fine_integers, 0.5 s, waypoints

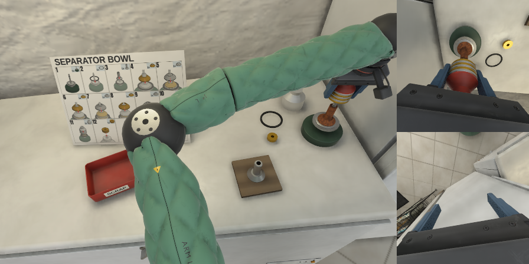R 692 -263 238, 0 0 -100, 0 100 0, 110. L 854 115 175, 25 4 -97, -14 99 0, 58. Camera 285 348 662, 59 21 -78, 24 -97 -8
69238,-26258,23808,-1,-31393,3,11000,85382,11528,17517,-2034,28766,305,5761

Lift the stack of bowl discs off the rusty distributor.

69170,-26279,23851,13,-31391,-6,11000,81515,12278,19019,-958,28833,202,4774
